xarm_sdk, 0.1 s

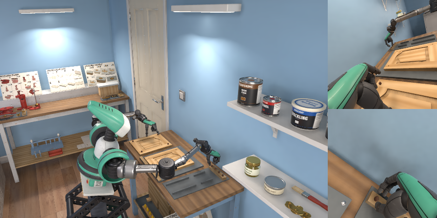R 764 -182 55, 0 0 -100, 99 11 0, 19, tips 15 29 124, 24 64 125, 6 64 125, -10 40 66, -21 39 59. L 495 305 108, 6 -41 -91, -68 65 -34, 72, tips 15 12 123, 15 -105 124, 6 -44 74, -10 -40 66, -21 -40 59. Base. Camera -81 -1460 1089, 33 86 -38, 93 -37 -2
right.set_servo_cartesian([763.5, -181.6, 55.1, 179.8, -0.1, 96.1])
right.set_gripper_position(172)
right.move_thumb(15.0, 29.5, 124.1)
right.move_index(23.7, 63.8, 125.2)
right.move_middle(6.3, 64.1, 125.2)
right.move_ring(-9.7, 40.4, 65.8)
right.move_little(-21.3, 39.2, 59.4)
left.set_servo_cartesian([495.0, 304.9, 108.2, -159.4, -13.9, -138.7])
left.set_gripper_position(635)
left.move_thumb(15.3, 12.1, 123.1)
left.move_index(15.3, -105.5, 123.8)
left.move_middle(6.0, -43.6, 74.0)
left.move_ring(-9.8, -40.3, 65.7)
left.move_little(-21.4, -39.5, 59.0)
base.move(0.0, 0.0, 0.0)

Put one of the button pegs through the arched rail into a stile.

right.set_servo_cartesian([764.0, -181.0, 49.6, 179.8, -0.1, 96.1])
right.set_gripper_position(175)
right.move_thumb(15.2, 29.2, 124.1)
right.move_index(23.7, 64.0, 125.3)
right.move_middle(6.2, 64.2, 125.6)
right.move_ring(-10.2, 40.3, 65.9)
right.move_little(-21.1, 39.0, 59.1)
left.set_servo_cartesian([494.9, 304.8, 108.3, -159.4, -13.9, -138.7])
left.set_gripper_position(631)
left.move_thumb(15.4, 11.4, 122.8)
left.move_index(15.4, -105.8, 123.7)
left.move_middle(6.0, -43.7, 73.7)
left.move_ring(-9.8, -40.3, 65.8)
left.move_little(-21.3, -39.5, 59.1)
base.move(-0.1, 0.0, 0.0)
